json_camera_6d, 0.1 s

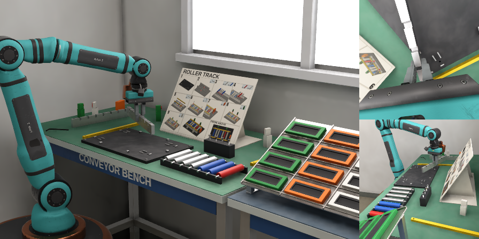R -171 -6 2444, 0 96 27, -93 11 -36, 14. Base. Camera 1508, -1 -97 -25
{"arm": {"position": [-0.171, -0.006, 2.444], "rotation": [0.379, 0.248, -0.892, -0.926, 0.105, -0.364], "gripper": 0.014}, "base": [0.000, 0.000, 0.000]}

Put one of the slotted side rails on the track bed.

{"arm": {"position": [-0.145, 0.019, 2.376], "rotation": [0.672, 0.180, -0.718, -0.740, 0.176, -0.649], "gripper": 0.000}, "base": [0.000, 0.000, 0.000]}
